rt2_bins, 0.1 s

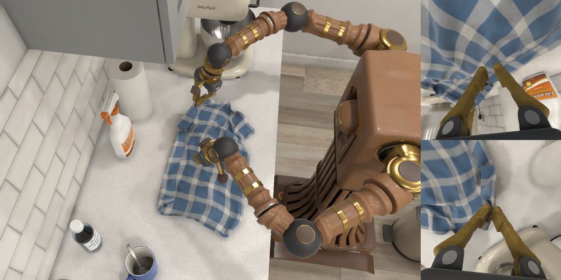R 630 -35 99, 30 9 -95, 75 -64 17, 2. L 594 154 51, 38 -33 -86, 65 76 0, 13. Camera 487 723 1118, 7 -51 -86, -99 -14 0

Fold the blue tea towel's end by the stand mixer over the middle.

0 130 124 129 123 124 140 241 130 134 133 127 127 136 209
